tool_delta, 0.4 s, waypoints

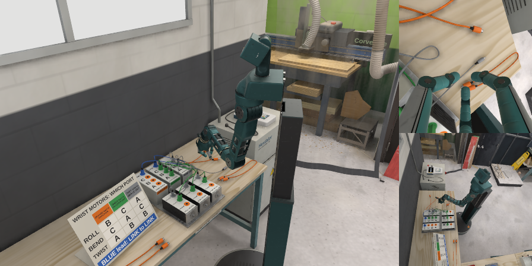R 36 1094 1692, 26 92 29, 95 -20 -23, 26, tips 0 -21 153, 18 11 152, -18 11 153. Base. Camera 1252, -1 48 88, 100 2 0

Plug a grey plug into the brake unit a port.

R530566648477547507501t500500500i500500500m500500500 B500500500
